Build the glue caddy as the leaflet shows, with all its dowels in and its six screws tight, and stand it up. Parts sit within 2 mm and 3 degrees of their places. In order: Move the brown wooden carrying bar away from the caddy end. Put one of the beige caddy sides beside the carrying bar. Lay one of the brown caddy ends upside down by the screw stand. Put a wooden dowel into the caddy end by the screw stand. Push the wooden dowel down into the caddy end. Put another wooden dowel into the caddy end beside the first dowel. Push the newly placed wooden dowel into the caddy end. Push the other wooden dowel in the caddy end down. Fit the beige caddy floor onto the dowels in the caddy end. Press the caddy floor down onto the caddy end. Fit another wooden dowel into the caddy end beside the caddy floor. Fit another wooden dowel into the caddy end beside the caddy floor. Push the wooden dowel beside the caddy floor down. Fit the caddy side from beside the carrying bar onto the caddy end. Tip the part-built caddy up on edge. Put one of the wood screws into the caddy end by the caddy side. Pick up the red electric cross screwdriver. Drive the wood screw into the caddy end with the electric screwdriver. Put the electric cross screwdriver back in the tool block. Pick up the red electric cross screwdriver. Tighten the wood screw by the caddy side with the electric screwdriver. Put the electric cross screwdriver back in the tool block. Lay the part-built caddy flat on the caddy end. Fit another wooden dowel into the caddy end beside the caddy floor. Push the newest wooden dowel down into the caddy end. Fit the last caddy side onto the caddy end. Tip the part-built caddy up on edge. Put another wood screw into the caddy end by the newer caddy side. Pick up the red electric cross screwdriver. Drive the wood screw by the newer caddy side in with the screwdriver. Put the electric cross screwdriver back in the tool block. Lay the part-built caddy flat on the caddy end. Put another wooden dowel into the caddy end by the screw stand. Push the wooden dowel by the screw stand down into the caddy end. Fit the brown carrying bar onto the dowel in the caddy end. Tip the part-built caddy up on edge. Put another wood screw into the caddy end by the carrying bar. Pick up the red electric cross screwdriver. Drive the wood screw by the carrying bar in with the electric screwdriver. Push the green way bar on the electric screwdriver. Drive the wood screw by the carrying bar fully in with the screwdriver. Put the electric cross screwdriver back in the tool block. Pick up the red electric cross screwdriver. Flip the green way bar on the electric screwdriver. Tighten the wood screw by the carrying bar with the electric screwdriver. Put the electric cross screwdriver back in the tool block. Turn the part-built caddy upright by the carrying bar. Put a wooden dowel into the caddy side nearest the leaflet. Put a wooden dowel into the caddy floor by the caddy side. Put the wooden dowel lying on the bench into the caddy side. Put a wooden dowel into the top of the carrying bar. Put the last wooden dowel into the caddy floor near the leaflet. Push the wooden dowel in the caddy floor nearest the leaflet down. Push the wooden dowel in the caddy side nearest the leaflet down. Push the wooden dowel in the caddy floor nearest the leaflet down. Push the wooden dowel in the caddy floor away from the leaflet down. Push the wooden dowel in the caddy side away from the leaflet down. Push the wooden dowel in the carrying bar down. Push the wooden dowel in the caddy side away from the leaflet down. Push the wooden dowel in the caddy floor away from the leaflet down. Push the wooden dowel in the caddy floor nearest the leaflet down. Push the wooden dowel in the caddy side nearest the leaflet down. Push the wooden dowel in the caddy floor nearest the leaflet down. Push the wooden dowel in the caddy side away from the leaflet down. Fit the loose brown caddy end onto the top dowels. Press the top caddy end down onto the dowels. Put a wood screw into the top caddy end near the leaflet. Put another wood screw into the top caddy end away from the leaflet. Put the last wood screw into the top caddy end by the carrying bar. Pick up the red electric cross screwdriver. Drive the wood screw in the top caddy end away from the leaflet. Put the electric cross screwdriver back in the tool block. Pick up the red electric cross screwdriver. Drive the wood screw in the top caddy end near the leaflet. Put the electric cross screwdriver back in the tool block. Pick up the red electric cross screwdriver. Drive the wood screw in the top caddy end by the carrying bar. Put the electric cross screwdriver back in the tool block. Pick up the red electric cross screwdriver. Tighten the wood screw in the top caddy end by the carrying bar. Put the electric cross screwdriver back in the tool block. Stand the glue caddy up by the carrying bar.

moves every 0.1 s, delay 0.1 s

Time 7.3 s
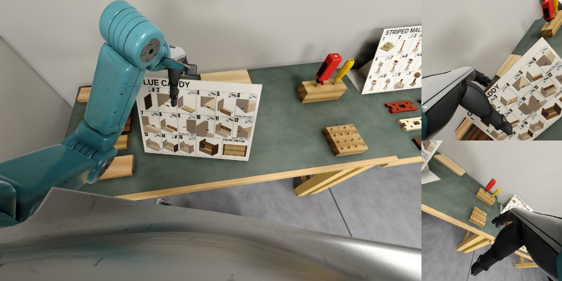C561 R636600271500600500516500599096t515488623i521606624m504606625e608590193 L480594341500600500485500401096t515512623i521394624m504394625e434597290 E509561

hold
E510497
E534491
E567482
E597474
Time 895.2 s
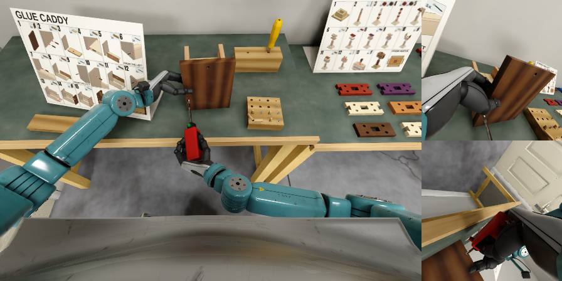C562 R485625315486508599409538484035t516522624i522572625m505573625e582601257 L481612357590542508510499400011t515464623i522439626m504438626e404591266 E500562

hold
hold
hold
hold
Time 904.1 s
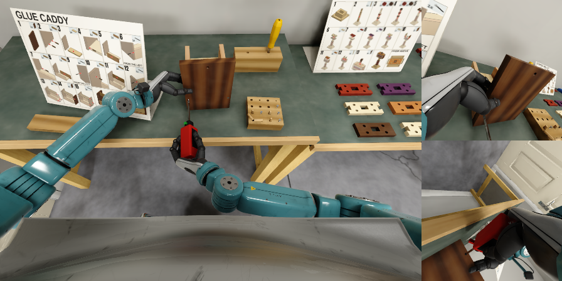C562 R482625316492509599408538489035t508523623i523571625m506575625e577602257 L480612357590542509510500400011t515463623i522437626m503436626e404591265 E500562

hold
Rt512539484i497475491
hold
hold
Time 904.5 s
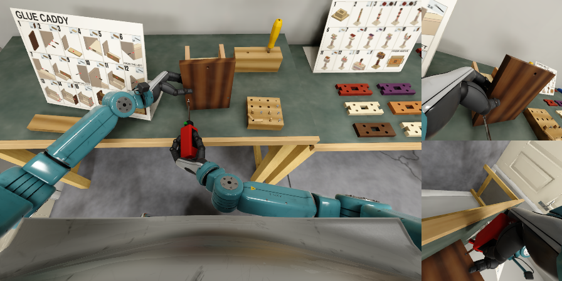C562 R482625317492509599408538489035t509523623i523571625m506575625e577602257 L480612357590542509510500400011t515463623i522437626m503436626e404591265 E500562

Rt513540484
hold
hold
hold
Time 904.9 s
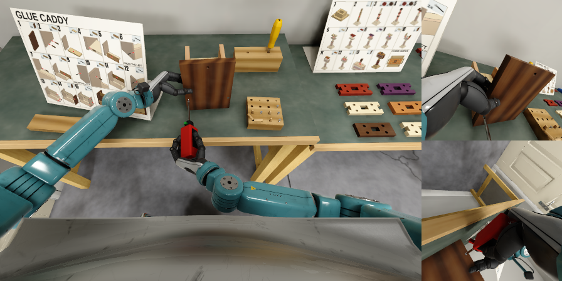C562 R482625317492509599408538489035t509523623i522571625m506575625e577602257 L480612357590542509510500400011t515463623i522437626m503436626e404591265 E500562

hold
hold
hold
Rt513540484
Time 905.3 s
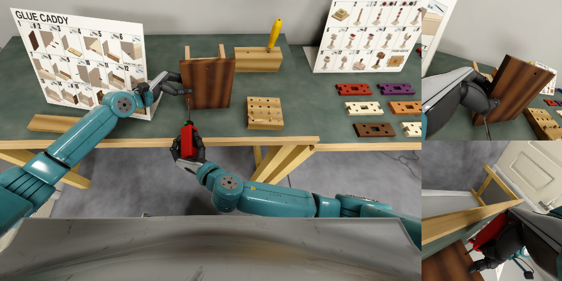C562 R482625317492509599408538489035t510523623i522571625m506575625e577602257 L480612357590542509510500400011t515463623i522437626m503436626e404591265 E500562

hold
hold
hold
hold
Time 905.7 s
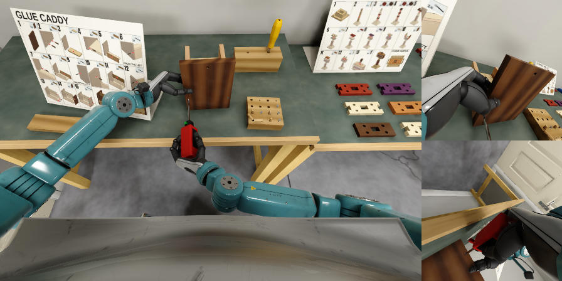C562 R482625317492509599408538489035t511522623i522571625m505575625e577602257 L480612357590542509510500400011t515463623i522437626m503436626e404591265 E500562

hold
hold
R501498509
L503505493
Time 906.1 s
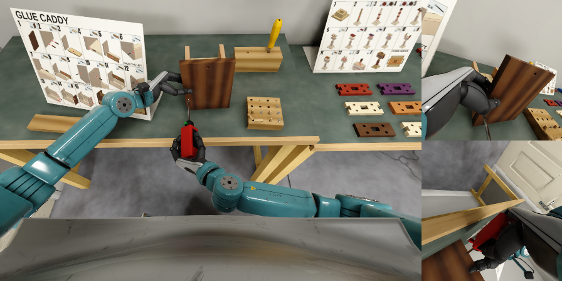C562 R482625317492509599408538489035t511522623i522571625m505574625e577602257 L480612357590542509510500400011t515463623i522437626m503436626e404591265 E500562

R501498510t508540485m499483495
R501498511
hold
R501498511
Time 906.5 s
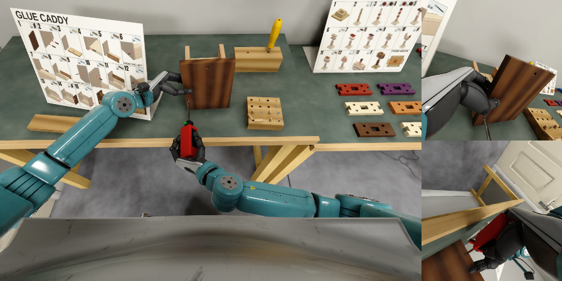C562 R482625317492510599408538489035t508523623i522571625m505575626e577602257 L480612357590542509510500400011t515463623i522437626m503436626e404591265 E500562

R501498512
R501497512
R501497512 L503506492
R501497512
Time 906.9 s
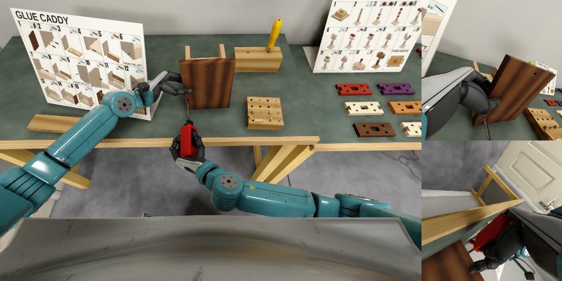C562 R482625317492510599408538489035t507523623i522571625m505575626e576602258 L480612357590542509510500401011t515462622i522436626m503436626e404591265 E500562

hold
hold
hold
hold
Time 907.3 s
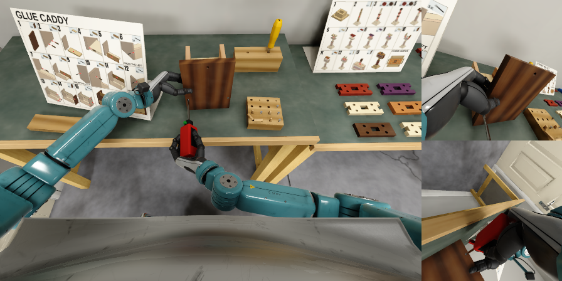C562 R482625317492510599408538489035t507523623i522571625m505575626e576602258 L480612357590542509510500401011t515462622i522436626m503435626e404591265 E500562

hold
hold
hold
hold
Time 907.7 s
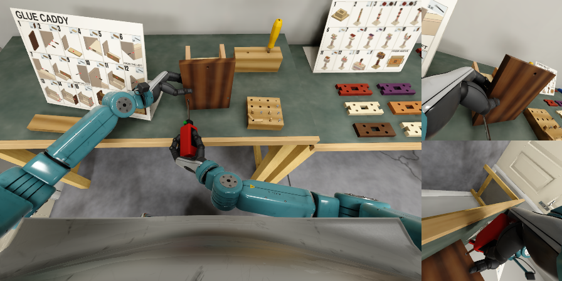C562 R482625317492510599408538489035t507523623i522571625m505575626e576602258 L480612357590542509510500401011t515462622i522436626m503435626e404591265 E500562

hold
hold
hold
hold
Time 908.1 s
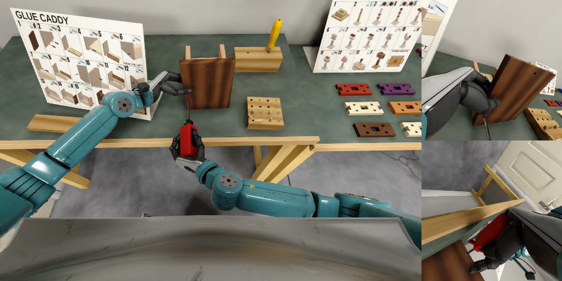C562 R482625318492510599408538489035t506523623i522571625m505575626e576602258 L480612357590542509510500401011t515462622i522436626m503435626e404591265 E500562

hold
hold
hold
hold
